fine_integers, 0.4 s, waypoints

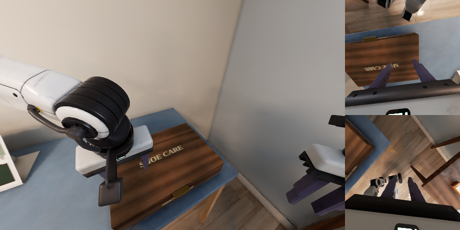R 296 -312 183, 0 0 -100, -34 -94 0, 40. L 329 148 199, 21 14 -97, -54 84 0, 76. Base. Head 5 35. Camera 158 8 526, 82 7 -57, 9 -100 0
29588,-31194,18319,-30921,5447,39,3978,32905,14774,19925,-8141,27764,1039,7587,0,0,0,880,6122

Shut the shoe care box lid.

done
